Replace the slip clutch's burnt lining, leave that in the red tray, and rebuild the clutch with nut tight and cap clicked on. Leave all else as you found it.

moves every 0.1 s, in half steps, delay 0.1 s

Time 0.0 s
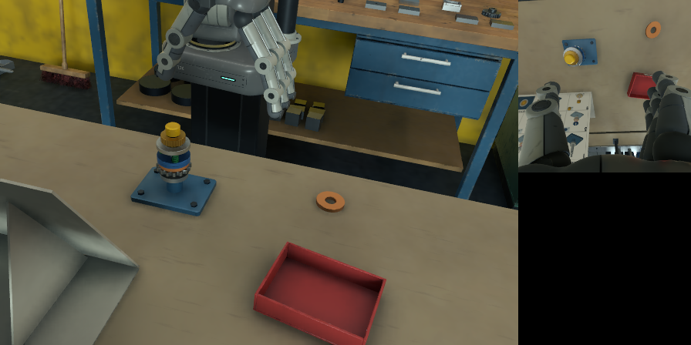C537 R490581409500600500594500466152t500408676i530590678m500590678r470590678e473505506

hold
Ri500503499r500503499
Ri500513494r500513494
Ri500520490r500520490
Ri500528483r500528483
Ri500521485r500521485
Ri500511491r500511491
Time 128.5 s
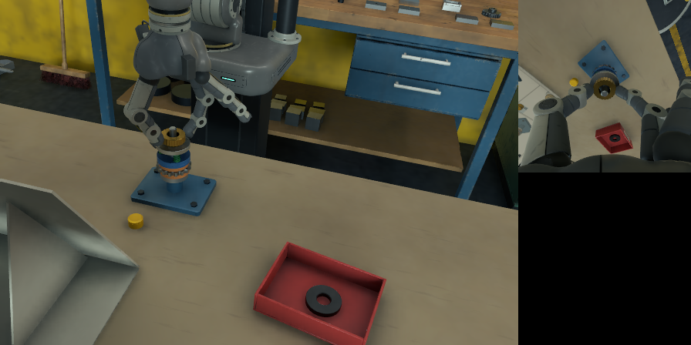C537 R469612424500600500582500557035t500469675i530620661m500528677r470620660e466502514

R499498502500558500500i500492506m500461483r500492506
R499498502500580500500t500524491i500492506m500463484r500492506
R499498502500594500500t500522492i500492505m500465486r500492505
R499498502500600500500i500492505m500466486r500492505
R500498504500600500500t500521493i500492505m500467487r500492505
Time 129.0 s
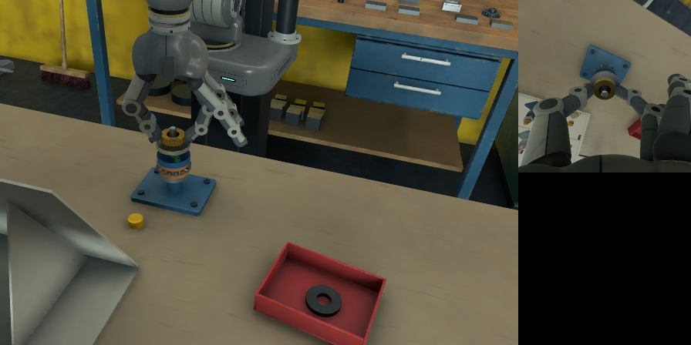C537 R469612424500600500600500492035t500470675i530608669m500528677r470608669e468502514

R501498503500598500500i500492505r500492505
R501498503500600500500i500493504r500492504
R501498503500600500500t500520493i500496502m500468487
R501498503500598500500r500496502
R502498501500598500500i500499500m500468488r500497501
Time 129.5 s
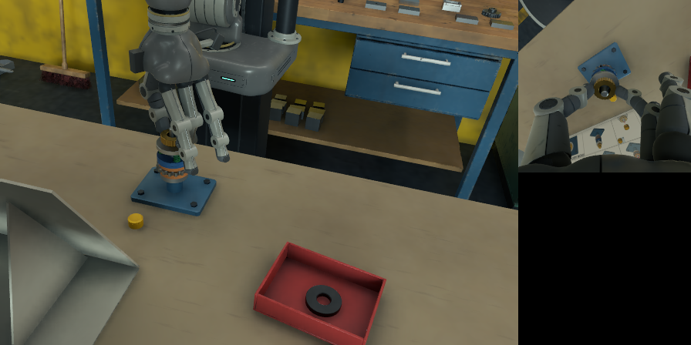C537 R469612424499600500550500414035t500470675i530599675m500528677r470597675e471502514

R502498501500600500500i500498500
R502498501500600500500
R503498499500598500500i500497501
R503498499500598500500
R503498499500600500500
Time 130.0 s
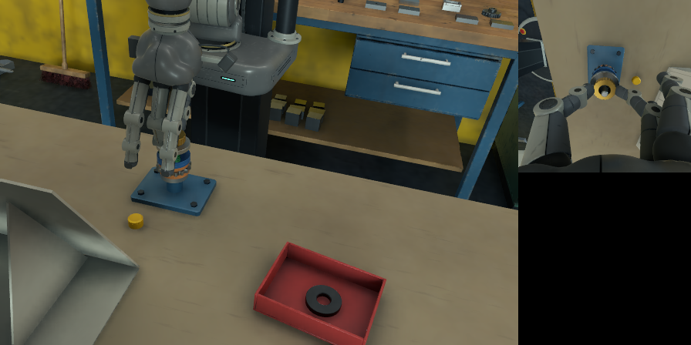C537 R469612424499600500459500409035t500470675i530596676m500528677r470595676e473502514

R501498498498600499500
R501498498498598499500t500519494m500469488
R501496498500598500500
R501498498500600500500
R501498498500600500500m500470489
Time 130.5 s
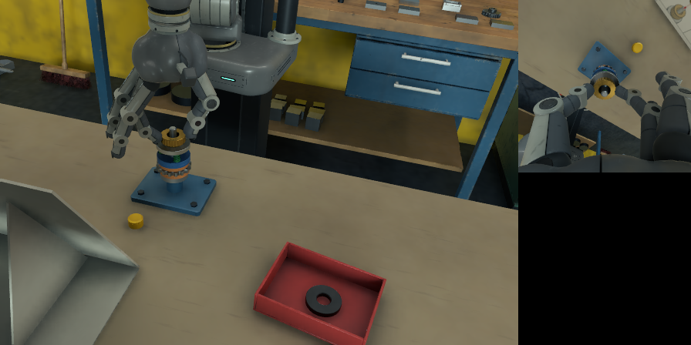C537 R469612424500600501402500481035t500469675i530595676m500528677r470595676e475502514

R501498498500598500500
R501498498500598500500t500519494m500471489
R499496497500600500500t500518494
R499498497500600500500
R499498497499600502500
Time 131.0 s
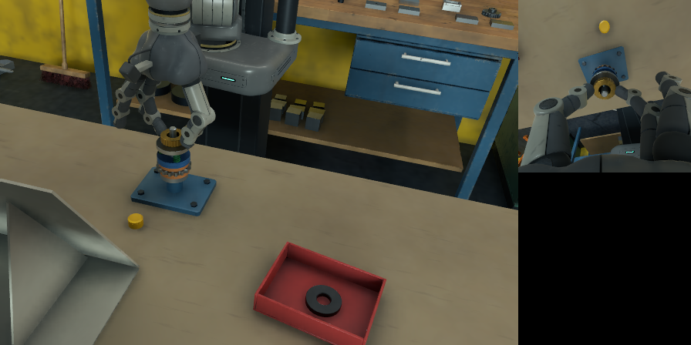C537 R469612424501600501428500569035t500470675i530595676m500528677r470595676e477502513

R498498499499596502500e517498502
R498498499500580500500
R500498500500560500500
R500498500500532500500
R500500500500510500500
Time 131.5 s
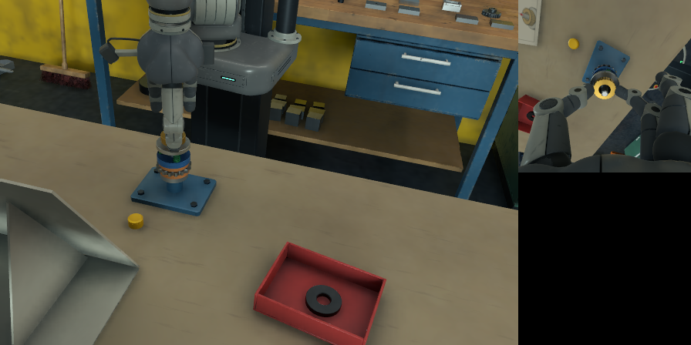C537 R469612424500600500492500600035t500470675i530595676m500528677r470595676e480502513

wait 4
R500502500
R500504500
hold
hold
Rt500513496m500479493
Rt500504499m500494498
Rt500499500m500501500
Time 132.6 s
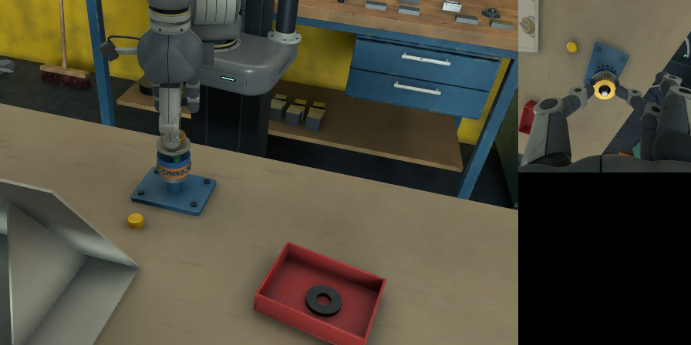C537 R469612424500600500493500600035t500470675i530595676m500529677r470595676e480502513

R500500500t500498500m500502500
R500484500t500496500m500502500
R499464497t500496500m500503500
R495454493500496500500i500502499m500503500r500502499
R489460483500490500500t500497500i500515492m500503500r500515492
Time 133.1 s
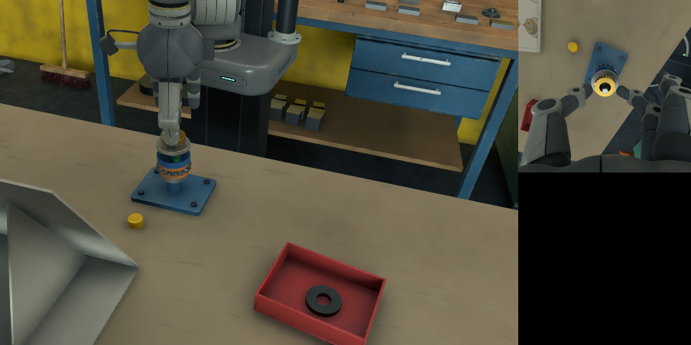C537 R469607424500600500493500600044t500465675i530595676m500532678r470595676e480501515

R483486465500478500500i500517491r500517491
R473512449500462500500i500516490r500516490
R465534435500444500500i500515490m500501500r500515490
R461552430500430500500i500513491r500512491
R464572437498422499500i500509493r500509493
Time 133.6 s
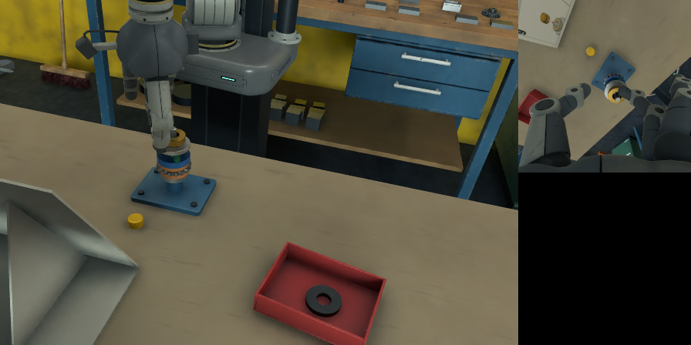C537 R462608411500600501458499591048t500463675i530618663m500535678r470618662e478508500

R472588448498424499500
R482588467497438501500i500503497r500505496
R491576484497456501500
R496556498498476499500r500502498
R499536502498490499500i500504496
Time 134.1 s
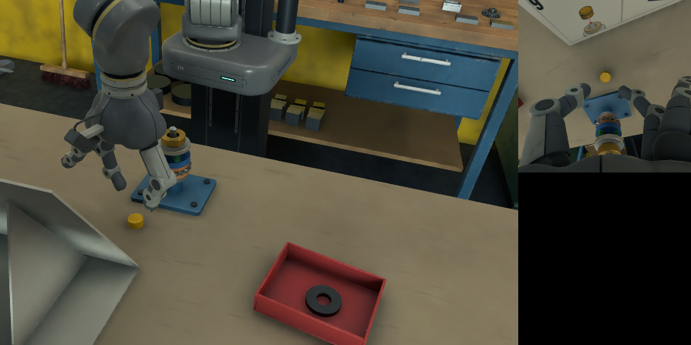C537 R456630401500600501416499554049t500463675i530622660m500535678r470625657e473517487

R500518500
R502504501
hold
hold
R497518501
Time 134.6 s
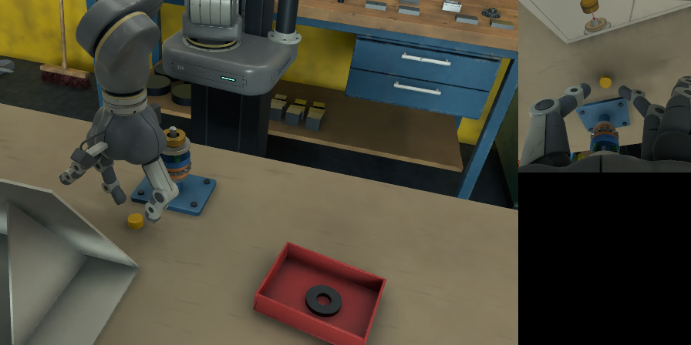C537 R456633401500600501415500552049t500463675i530622659m500535678r470624657e473517486

R496536500
R496536500
R498526499
R502512501
R502504501
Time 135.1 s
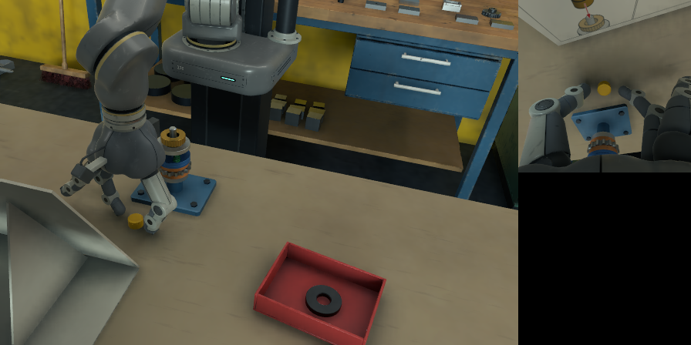C537 R455640401500600501415500552049t500463675i530622659m500535678r470624657e473519483

Rt500499501
R500502500m500500501
Rt500503501i500503497m500497501
Rt500511500m500489500
Rt500512500m500488500
R500504500t500512500i500503497m500487500
Rt500505499m500493498
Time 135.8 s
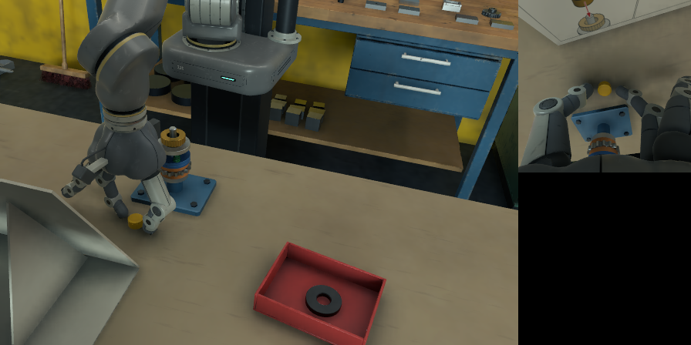C537 R456640401500600500415500552031t500471676i530621660m500526678r470624657e473519484

Rt500517494i500500499m500476490r500495504
Rt500527489i500497503m500462481r500493506
Rt500530487i500494505m500461479r500493506
R497502501i500494505r500492506
Ri500493505r500492506
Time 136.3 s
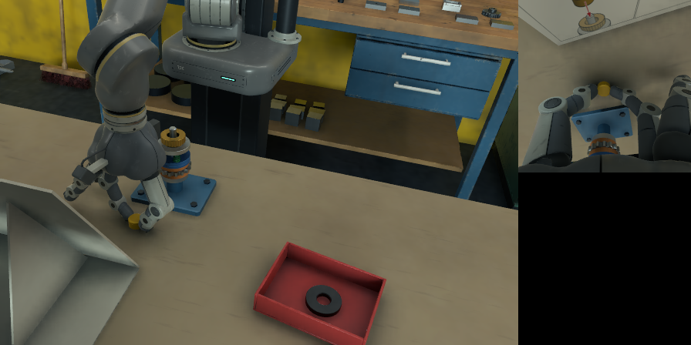C537 R456640401501600500415500552018t500477675i530616665m500518676r470618663e472519484

R497500501i500494504m500461479r500492506
R499488502t500527488i500496503r500492505
R500472500t500525489i500495503m500464481r500492505
R501446503t500519492i500494504m500471486r500492505
R503426511t500514495m500478492r500492505
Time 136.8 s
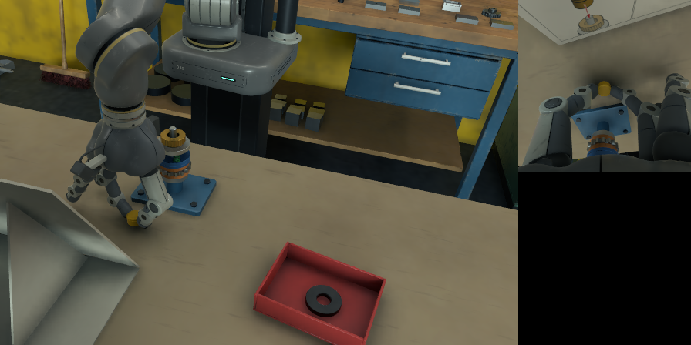C537 R455636401500600500415500552018t500478675i530607671m500519676r470605671e473517486

R513412526t500512496i500496502m500481493r500493504
R527406542500502500500t500515495i500500499m500476490r500497501
R536408559t500518493i500501499m500472487
R539416567502502501500t500520492i500498501m500469485r500500499
R536430563t500522491i500495502m500466483r500498501
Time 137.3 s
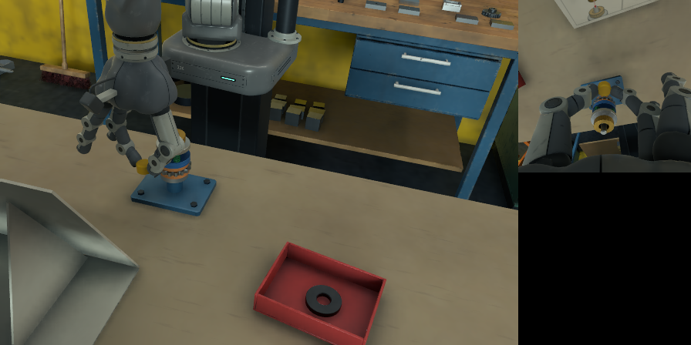C537 R461612412500600499415501553018t500478675i530604672m500519677r470598675e476505506

R531444556t500524489i500496502m500463480r500497501
R524464543503500499500i500497501m500464481r500497501
R517484532t500523490i500496502
R511508517m500465482
R507520508t500517493i500496502m500471486r500498501
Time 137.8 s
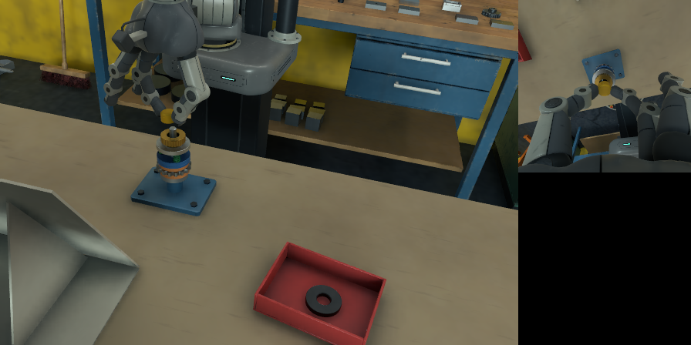C537 R468601424500600499416500554018t500478675i530597675m500519677r470595676e477500518

R502516501t500512496i500495502m500479492r500495502
Rt500508497i500497501m500485494r500497501
R499500502r500499500
Rt500509497i500501499r500502499
hold
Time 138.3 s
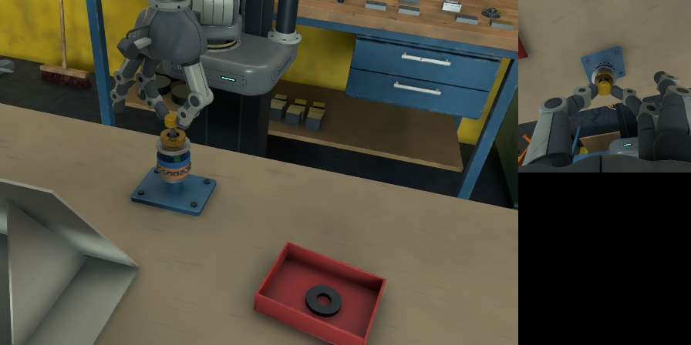C537 R468604425500600500416500554019t500477675i530592677m500519677r470591677e477500517

R500504500
R498508499
R498512499
R500512500
R500512500
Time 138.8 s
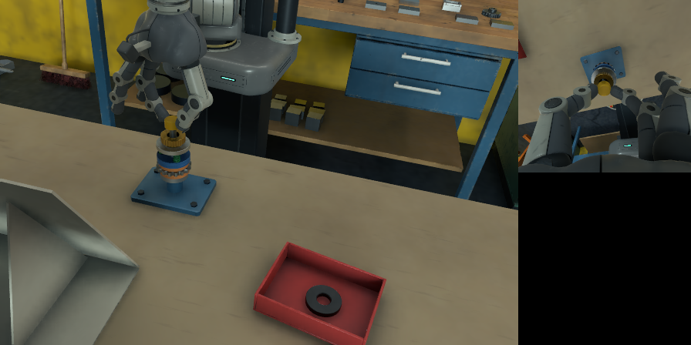C537 R468606425500600500416500554019t500477675i530594676m500519677r470593677e477501516

R500514500
R500514500i500501500m500484494r500502500
R498514499
R498514499t500512496m500482493
R500518500t500514495m500478491
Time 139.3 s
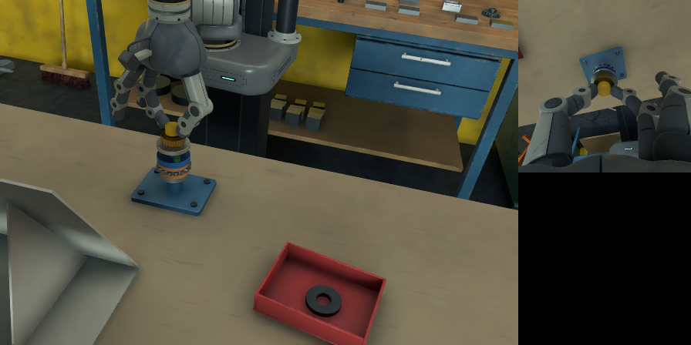C537 R468609424500600500416500554019t500477675i530595676m500519677r470595676e477501515

Rt500517494m500475489
Rt500521492m500470486
Rt500524490m500466483
Rt500526488m500462480
hold
R497508501t500526488
R497502501m500461479
R498500499
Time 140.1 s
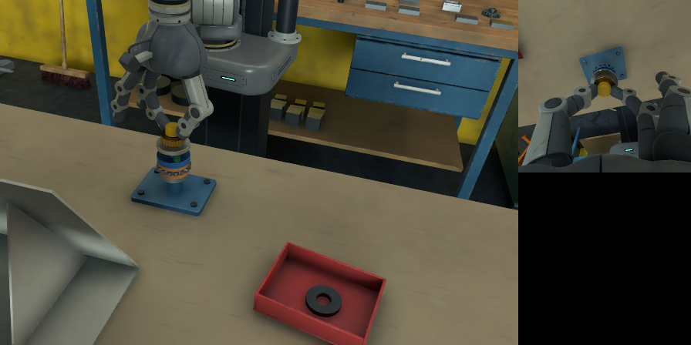C537 R469609425500600500416500553017t500478675i530595676m500518676r470595677e477501515

R498498499
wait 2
R498500499t500514495m500479491
R498502499t500501500m500499500
Rt500499500m500501500
Rt500498500m500502500
Rt500497500m500503500
R499498502t500492500i500509496m500509501r500508496
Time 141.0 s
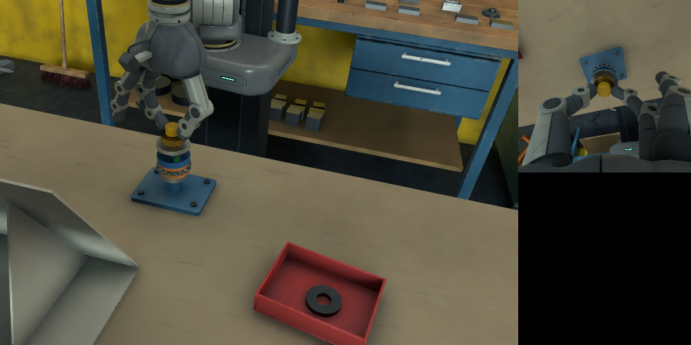C537 R468609424500600500416500554024t500474675i530595676m500521676r470595677e477501515

R501478503t500481500i500517491m500521501r500517491
R503454504t500475500i500520488m500526501r500521487
R500432512t500475500i500519487m500526500r500518487
R498420524i500513490m500516500r500513490
R501426539i500508493r500509493
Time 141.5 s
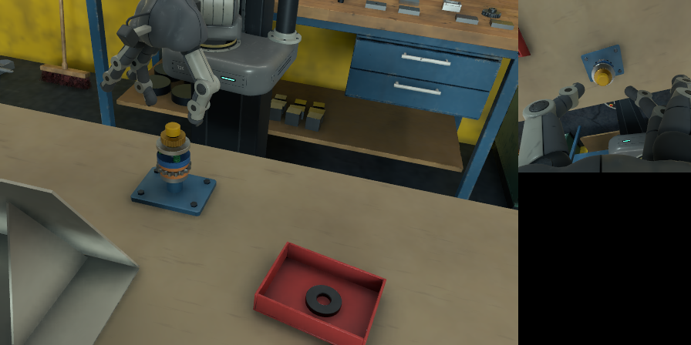C537 R468596427500600500416500554082t500447676i530621661m500552678r470619661e476499523

R503442548i500504497m500503500
R504460543i500505496r500502498
R503474531
R500488516r500502498
Rr500503497
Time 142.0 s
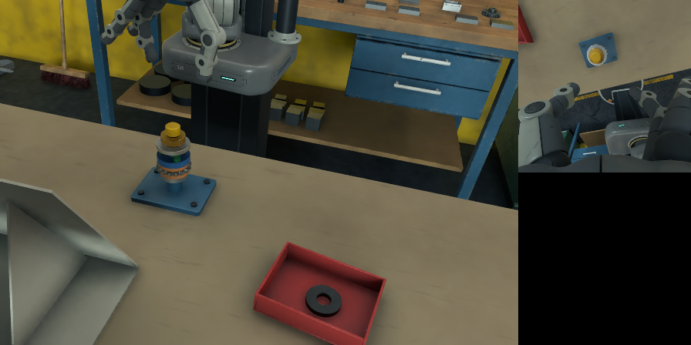C537 R469585437500600500416500554088t500443675i530624658m500555678r470622659e475497534

hold
hold
hold
hold
hold
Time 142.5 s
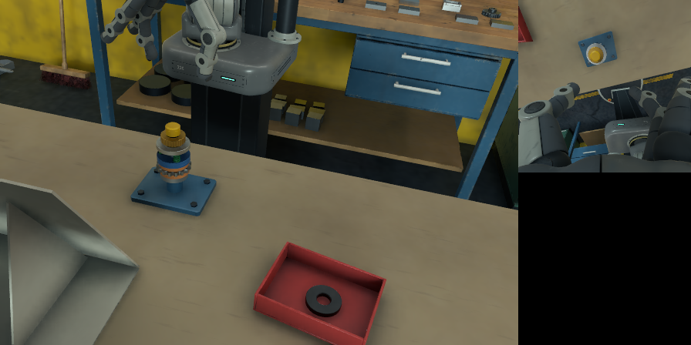C537 R469585437500600500416500554088t500443675i530623658m500555678r470622659e475497534

hold
hold
hold
hold
hold
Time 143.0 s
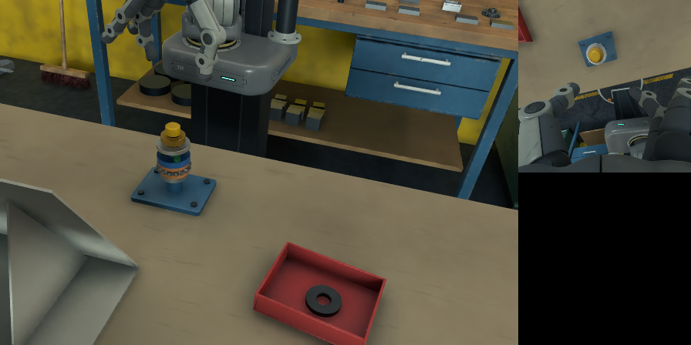C537 R469585437500600500416500554088t500443675i530623658m500555678r470622659e475497534

done
